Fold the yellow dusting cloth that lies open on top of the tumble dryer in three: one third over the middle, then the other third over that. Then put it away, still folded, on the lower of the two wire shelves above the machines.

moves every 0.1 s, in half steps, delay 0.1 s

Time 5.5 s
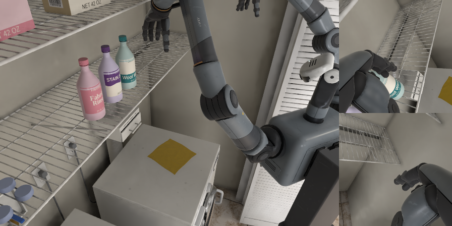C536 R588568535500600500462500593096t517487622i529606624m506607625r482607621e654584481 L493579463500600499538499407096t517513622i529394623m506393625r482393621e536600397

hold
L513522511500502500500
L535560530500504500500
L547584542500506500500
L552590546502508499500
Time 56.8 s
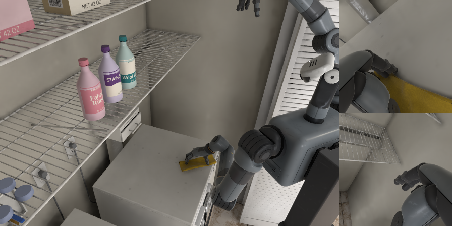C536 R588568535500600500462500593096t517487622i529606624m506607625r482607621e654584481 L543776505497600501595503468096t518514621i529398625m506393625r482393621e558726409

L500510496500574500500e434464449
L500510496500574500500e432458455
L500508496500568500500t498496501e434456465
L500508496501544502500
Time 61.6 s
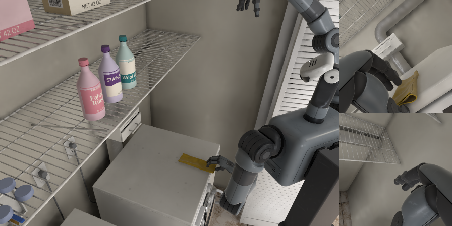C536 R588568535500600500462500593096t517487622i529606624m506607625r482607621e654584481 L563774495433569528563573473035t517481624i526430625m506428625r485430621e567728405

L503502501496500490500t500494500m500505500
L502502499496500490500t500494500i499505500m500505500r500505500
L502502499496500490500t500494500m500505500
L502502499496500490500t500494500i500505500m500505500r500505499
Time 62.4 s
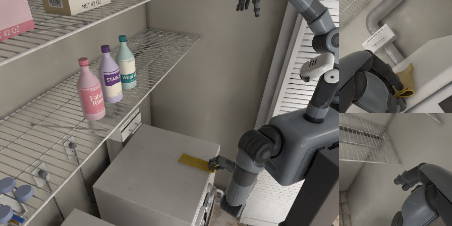C536 R588568535500600500462500593096t517487622i529606624m506607625r482607621e654584481 L564775495443578524572562469013t517468624i525439625m506439624r486440621e567728402

L502500499496500490500m500504501r500505500
L502502499498500492500t500498501i500505500m500504501r500505500
L502500499t500495500i499506500m500505500
L500500500499500498500t500494500i499506500m500506500r500505500
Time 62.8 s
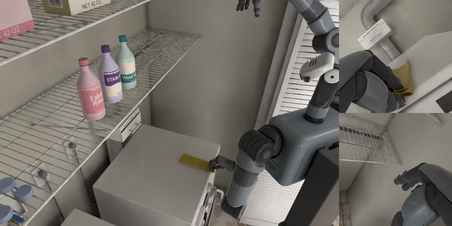C536 R588568535500600500462500593096t517487622i529606624m506607625r482607621e654584481 L565776494448582522576557468003t517464624i524445625m506444625r487447621e567727401

L500500500t500493499i499507498m500506499r500505500
Lt500495499m500506499
Lt501491497m500503498
Lt502485495i499509497m500504497
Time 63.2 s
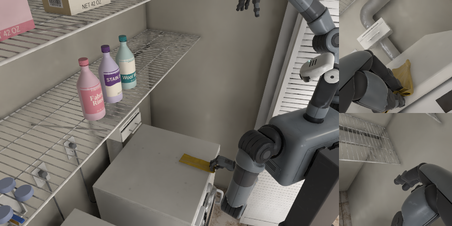C536 R588568535500600500462500593096t517487622i529606624m506607625r482607621e654584481 L565776494448583522576556468000t516464625i524448625m506448626r487452621e567727401

Lt502479493i499512496m500506497
Li499513495
Lt503480493
L498498501
L490478504t503480493
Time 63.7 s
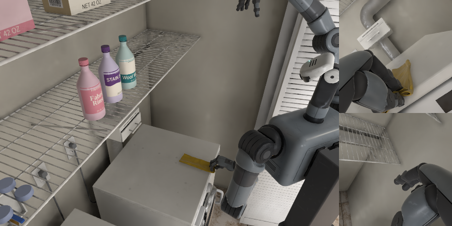C536 R588568535500600500462500593096t517487622i529606624m506607625r482607621e654584481 L565776494448583522576556468000t516462624i524448625m506447626r487452621e567727401

L483456506
L479446508
L479444508
L477442509
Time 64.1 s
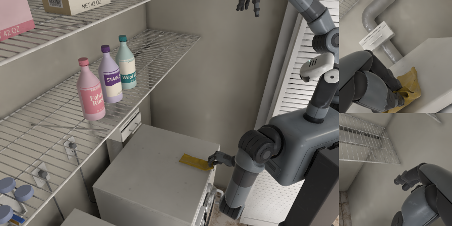C536 R588568535500600500462500593096t517487622i529606624m506607625r482607621e654584481 L561767496448583522576556468000t516462624i524448625m506447626r487452621e565727399

L477440509e478496502
L473432510499500503500
L469420510501500506500
L465410512503500505500
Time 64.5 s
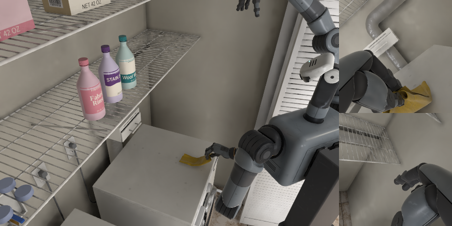C536 R588568535500600500462500593096t517487622i529606624m506607625r482607621e654584481 L556753498448582522576557468000t516462624i524448625m506447626r487452621e561726399

L462406511503500505500
L462406511502500508500e473494517
L462404511502500508500e471494522
L465404512502500508500e476496526
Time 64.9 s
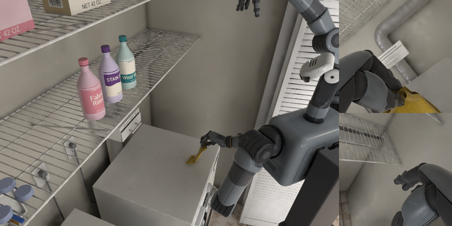C536 R588568535500600500462500593096t517487622i529606624m506607625r482607621e654584481 L548732500444579524573561468000t516462624i524448625m506447626r487452621e556725401

L467404511504500507500
L470402509504500507500e508504528
L474398507501498506500e515508536
L480396505501498506500e518508545
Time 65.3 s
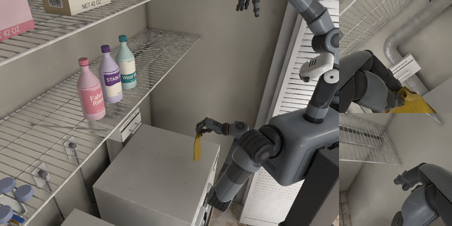C536 R588568535500600500462500593096t517487622i529606624m506607625r482607621e654584481 L541711503441577525570564470000t516462624i524448625m506447626r487452621e553725407

L484396505504500507500e522508552
L487396506504500507500e529508559
L486396504501500506500e531502570
L488396503501500506500e512490582
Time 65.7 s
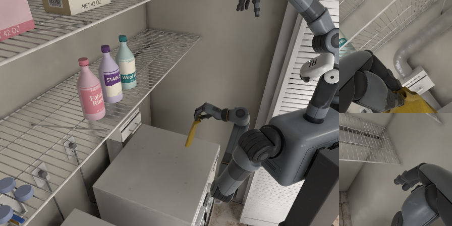C536 R588568535500600500462500593096t517487622i529606624m506607625r482607621e654584481 L538688504438574527568568471000t516462624i524448625m506447626r487452621e559726418

L488398503503500505500e482478589
L488398503503500505500e475468593
L486398504501500506500e482460593
L489398505501500506500e487454593
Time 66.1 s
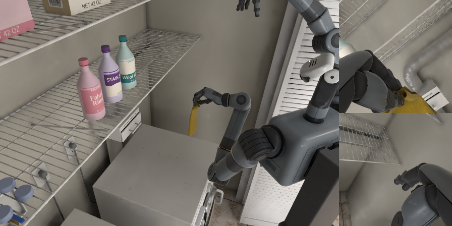C536 R588568535500600500462500593096t517487622i529606624m506607625r482607621e654584481 L535666505435571528566570472000t516462624i524448625m506447626r487452621e558722437

L489396505503500505500e487446593
L489396505503500505500e486438588
L488396503501500506500
L488398503501500506500
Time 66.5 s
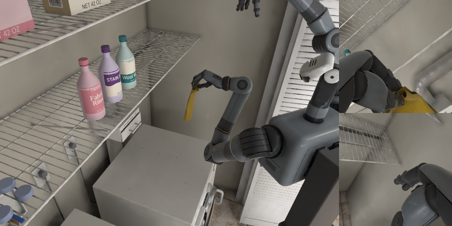C536 R588568535500600500462500593096t517487622i529606624m506607625r482607621e654584481 L532644506433569529563573473000t516462624i524448625m506447626r487452621e555711457

L489404502503500505500
L494438501
L498478501502500503500
L500498500
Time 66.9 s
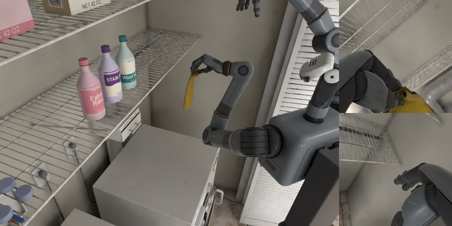C536 R588568535500600500462500593096t517487622i529606624m506607625r482607621e654584481 L530627507432567529561574474000t516462624i524448625m506447626r487452621e554696471

hold
hold
hold
hold
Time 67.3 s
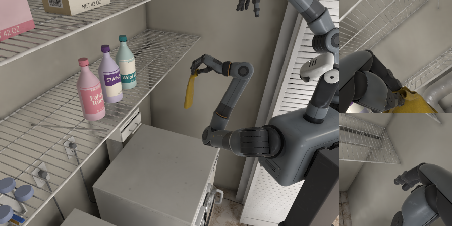C536 R588568535500600500462500593096t517487622i529606624m506607625r482607621e654584481 L530627506431566530561575474000t516462624i524448625m506447626r487452621e553697471

hold
hold
hold
hold
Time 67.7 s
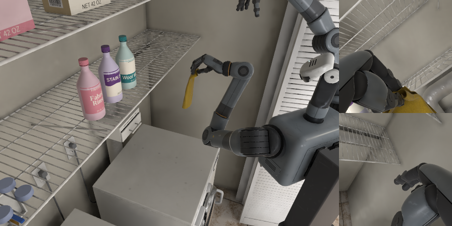C536 R588568535500600500462500593096t517487622i529606624m506607625r482607621e654584481 L530627507431566530560575474000t516462624i524448625m506447626r487452621e553697470

hold
hold
hold
hold
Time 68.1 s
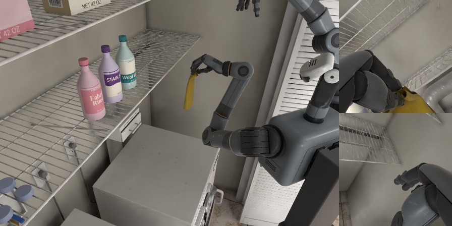C536 R588568535500600500462500593096t517487622i529606624m506607625r482607621e654584481 L530627507431566530561575474000t516462624i524448625m506447626r487452621e553697470

hold
hold
hold
hold
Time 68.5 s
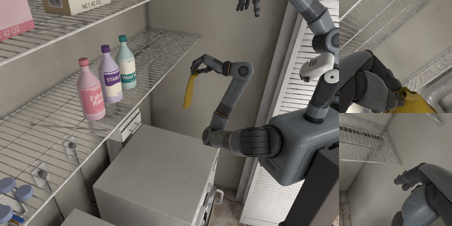C536 R588568535500600500462500593096t517487622i529606624m506607625r482607621e654584481 L530627507431566530561575474000t516462624i524448625m506447626r487452621e553697470

hold
hold
hold
hold
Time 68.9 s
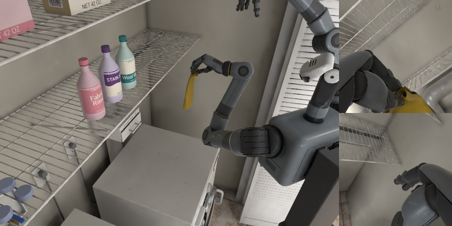C536 R588568535500600500462500593096t517487622i529606624m506607625r482607621e654584481 L530627507431566530561575474000t516462624i524448625m506447626r487452621e553697470

hold
hold
L491456501502500503500
L482412502502500508500e482430539
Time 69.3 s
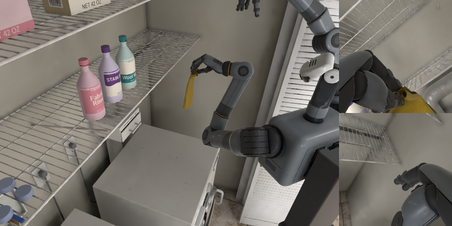C536 R588568535500600500462500593096t517487622i529606624m506607625r482607621e654584481 L530627507431566530560575474000t516462624i524448625m506447626r487452621e553697470

L480396503504500510500e478416541
L480398503504500510500e486420534
L480396503505500509500e510426536
L479396504506500510500e514426531
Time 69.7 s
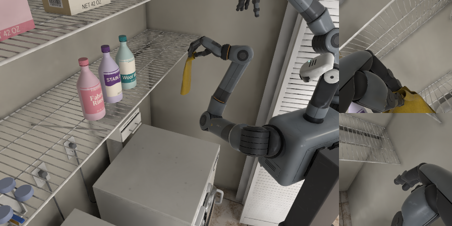C536 R588568535500600500462500593096t517487622i529606624m506607625r482607621e654584481 L525604507427561531556580476000t516462624i524448625m506447626r487452621e550680479

L477400505505500511500
L467408508505500511500
L443438521507500515500
L415470533509500518500
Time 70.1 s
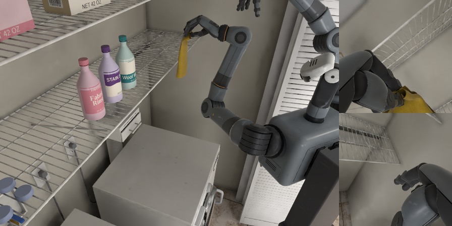C536 R588568535500600500462500593096t517487622i529606624m506607625r482607621e654583481 L519583509423554533550584479000t516462624i524448625m506447626r487452621e551664484

L400494543508500516500
L398502544506502513500
L400506543
L404504542501500506500
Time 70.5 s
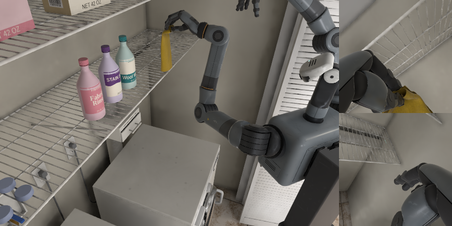C536 R587568535500600500462500593096t517487622i529606624m506607625r482607621e654583481 L497581518418545535541589482000t516462624i524448625m506447626r487452621e543667480

L407502543501500506500
L407504540503500505500
L405504540
L402504543502500503500
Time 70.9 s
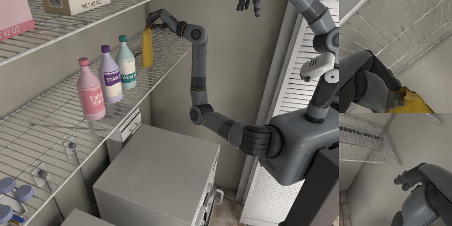C536 R588568535500600500462500593096t517487622i529606624m506607625r482607621e654583481 L477582526417542535539591484000t516462624i524448625m506447626r487452621e537667476

L402502544503500505500
L406502541501502506500
L420502535
L435502528
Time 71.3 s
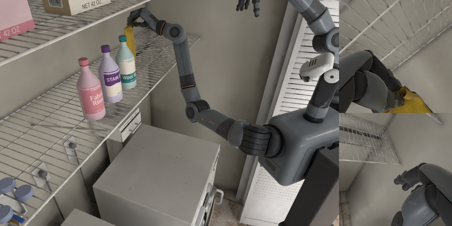C536 R588568535500600500462500593096t517487622i529606624m506607625r482607621e654583481 L456582535416540536537592484000t516462624i524448625m506447626r487452621e532661474

L446500524
L456498520501500502500
L475500513
hold
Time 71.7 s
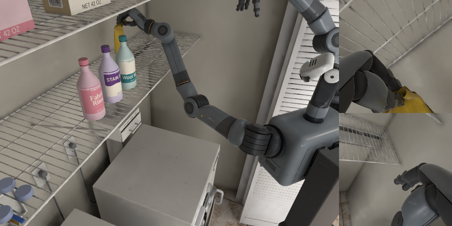C536 R588568535500600500462500593096t517487622i529606624m506607625r482607621e654583481 L445582540415540536536592484000t516462624i524448625m506447626r487452621e530653472

hold
hold
hold
hold
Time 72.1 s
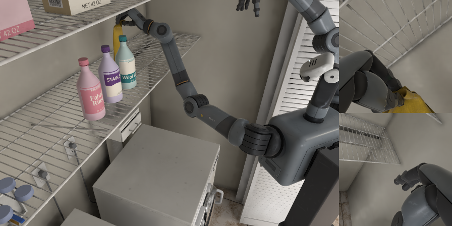C536 R588568535500600500462500593096t517487622i529606624m506607625r482607621e654583481 L444582540415539536536592485000t516462624i524448625m506447626r487453621e530652472

L503498501
hold
hold
hold
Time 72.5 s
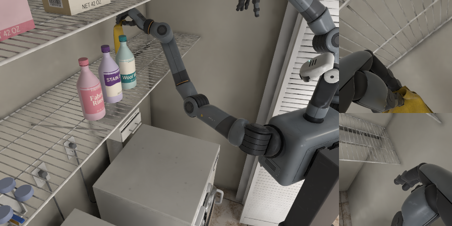C536 R588568535500600500462500593096t517487622i529606624m506607625r482607621e654583481 L445582540415539536536592485000t516462624i524448625m506447626r487453621e530652472

hold
hold
hold
hold
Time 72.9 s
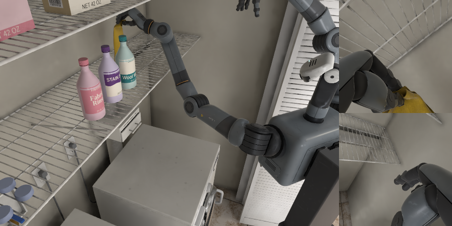C536 R588568535500600500462500593096t517487622i529606624m506607625r482607621e654583481 L445582540415539536536592485000t516462624i524448625m506447626r487453621e530652472

hold
hold
hold
hold
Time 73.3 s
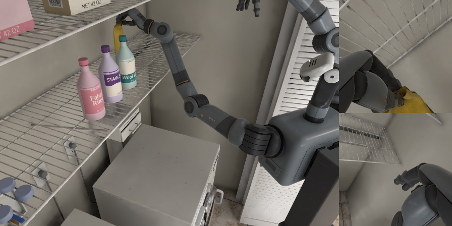C536 R588568535500600500462500593096t517487622i529606624m506607625r482607621e654583481 L445582540415539536536592485000t516462624i524448625m506447626r487453621e530652472

hold
hold
hold
hold
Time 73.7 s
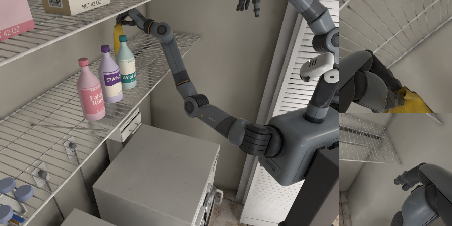C536 R588568535500600500462500593096t517487622i529606624m506607625r482607621e654583481 L445582540415539536536592485000t516462624i524448625m506447626r487453621e530652472

hold
hold
hold
hold
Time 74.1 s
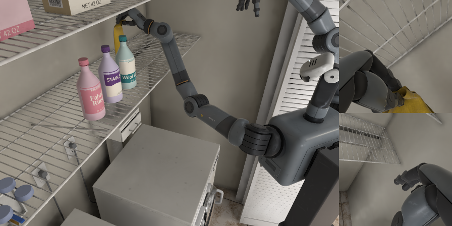C536 R588568535500600500462500593096t517487622i529606624m506607625r482607621e654583481 L445582540415539536536592485000t516462624i524448625m506447626r487453621e530652472

hold
hold
hold
L510514494499500494500
L522528489495500489500
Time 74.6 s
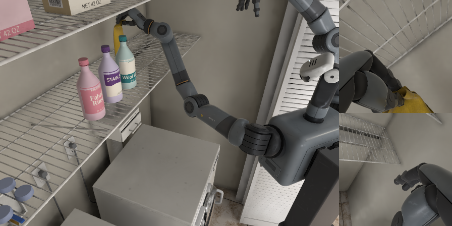C536 R588568535500600500462500593096t517487622i529606624m506607625r482607621e654583481 L445582540416540536536592484000t516462624i524448625m506447626r487452621e530652472

L529532487494500487500
L536528485495500489500
L537528484496500490500
L536528482495498491500
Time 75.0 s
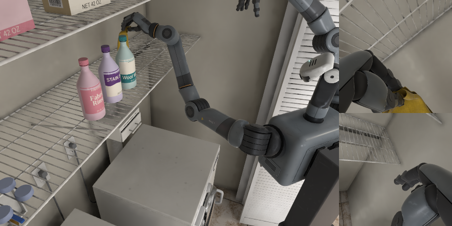C536 R588568535500600500462500593096t517487622i529606624m506607625r482607621e654583481 L452589537419548535544588481000t516462624i524448625m506447626r487453621e532659473

L534528484494498490500
L536532485495500489500
L536536485495500489500
L536544485494500487500
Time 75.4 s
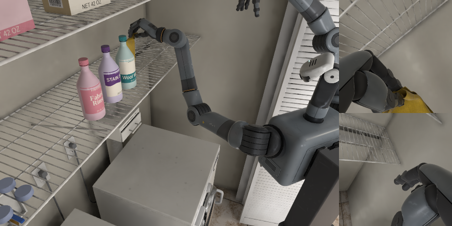C536 R588568535500600500462500593096t517487622i529606624m506607625r482607621e654583481 L459596534423555533550584479000t516462624i524448625m506447626r487453621e534665474

L536546482494500487500
L537546484494500487500
L536546485494498487500
L533546485494498487500e511532495
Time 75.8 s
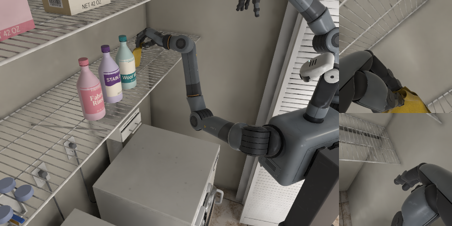C536 R588568535500600500462500593096t517487622i529606624m506607625r482607621e654583481 L467607530428563531557578475000t516462624i524448625m506447626r487453621e538673475

L534546486494500487500
L534546484494500487500
L534546484495500489500
L534546486494500487500
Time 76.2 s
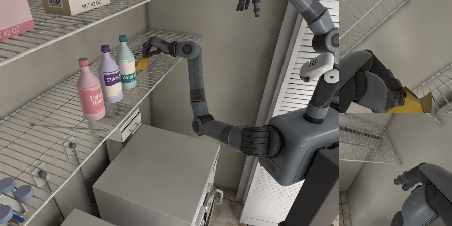C536 R588568535500600500462500593096t517487622i529606624m506607625r482607621e654584481 L475617527434570528564572473000t516462624i524448625m506447626r487453621e541680474

L527538490494500487500
L518530491493500488500
L513526494493500488500
L511526495494500487500
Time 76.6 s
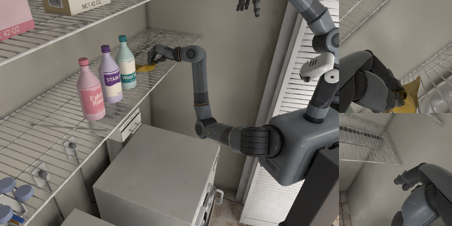C536 R588568535500600500462500593096t517487622i529606624m506607625r482607621e654584481 L481625525441576525570565470000t516462624i524448625m506447626r487453621e544685474

L512524493494500487500
L512524493494500487500
L508514498
L504504500
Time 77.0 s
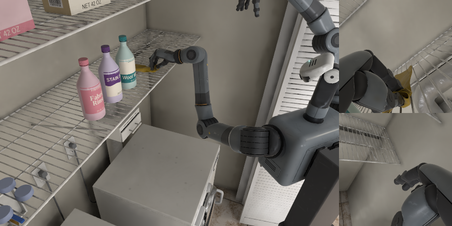C536 R588568535500600500462500593096t517487622i529606624m506607625r482607621e654584481 L483631524448582523576557467000t516462624i524448625m506447626r487453621e546685474

hold
hold
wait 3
L498500501
hold
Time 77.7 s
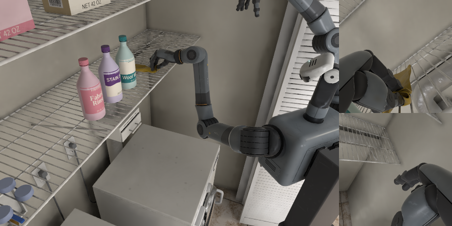C536 R588568535500600500462500593096t517487622i529606624m506607625r482607621e654584481 L483631524448582522576557467000t516462624i524448625m506447626r487453621e547686474

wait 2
Lt503483494i499510496m500505497r500499500
Lt502492497i500502499m500499498r499493500
Lt501504499i501493499m500492499r499492500
Lt501508499i501491499m500491499r499488500
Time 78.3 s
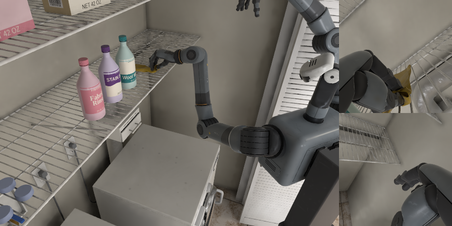C536 R588568535500600500462500593096t517487622i529606624m506607625r482607621e654584481 L483631524448582522576557467000t516461624i524446626m506445625r487449621e547686474

Lt501510500i501489499m500491500r499489500
Lt500507500i501493500m500496500
Lt500502500i500498500
Lr500499500
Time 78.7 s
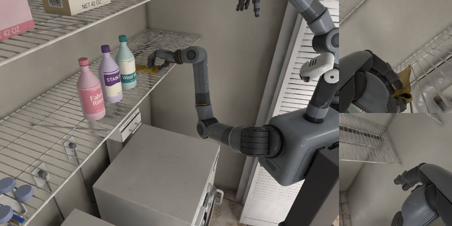C536 R588568535500600500462500593096t517487622i529606624m506607625r482607621e654584481 L483631524448582522576557467018t517470623i525436624m506436624r486437621e547686474

L507498496t500505500i500495500m500495500r499494500
L516494492t500508500i501492500m500493500r499492500
L524492490t500507500
L526492489
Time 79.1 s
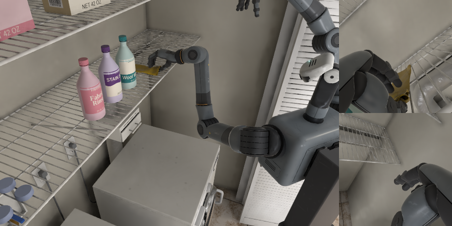C536 R588568535500600500462500593096t517487622i529606624m506607625r482607621e654584481 L485630523448582522576557467028t517475623i526431624m506431624r485431621e547686475

L526492489i500499500
L526492489m500499500
L534488484t500505500i500495500m500495500r500495500
L552480478t500511500i501490500m500489500r499490500
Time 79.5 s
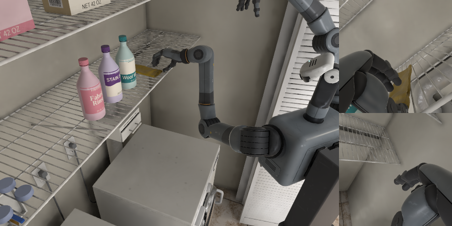C536 R588568535500600500462500593096t517487622i529606624m506607625r482607621e654584481 L491629520448582522576557467032t517477623i526429624m506429624r485428621e549686475

L565472472t500513500i501487500m500487500r499487500
L571468470t500510500
L572468468m500495500
L570468469
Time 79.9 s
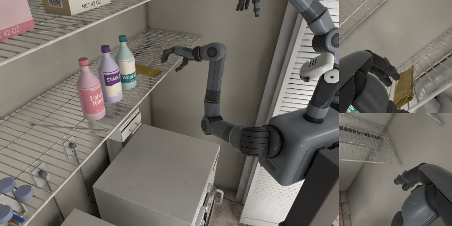C536 R588568535500600500462500593096t517487622i529606624m506607625r482607621e654584481 L505623515448582523575557467058t517490623i527416625m506416624r484416621e552684478

L568472470
L568472470e527472521
L552476478499498498500e537474522
L526488489
